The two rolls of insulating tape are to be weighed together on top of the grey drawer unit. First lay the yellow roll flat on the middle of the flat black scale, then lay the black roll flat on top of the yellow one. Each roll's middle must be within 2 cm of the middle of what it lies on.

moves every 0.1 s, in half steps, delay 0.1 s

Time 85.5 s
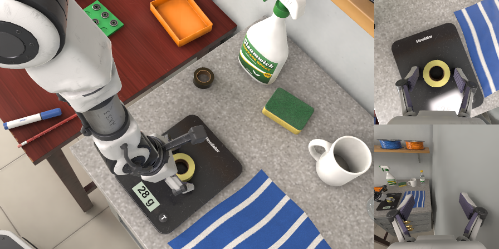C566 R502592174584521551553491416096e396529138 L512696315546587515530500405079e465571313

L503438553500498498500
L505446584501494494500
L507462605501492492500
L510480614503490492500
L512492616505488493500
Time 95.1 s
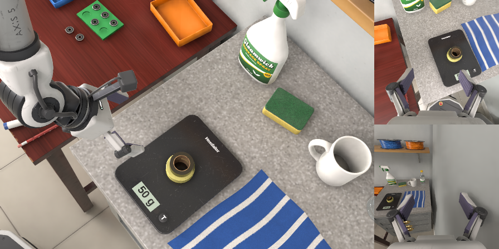C566 R502592174584521551553491416096e396529138 L488671326557580518531500405096e444554341

hold
hold
hold
hold
hold
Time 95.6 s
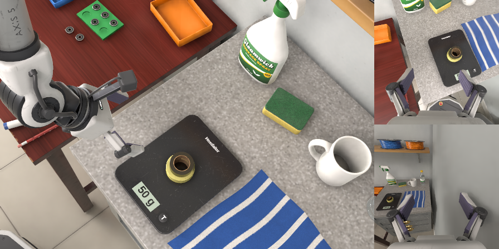C566 R502592174584521551553491416096e396529138 L488671326557580518531500405096e444554341

done
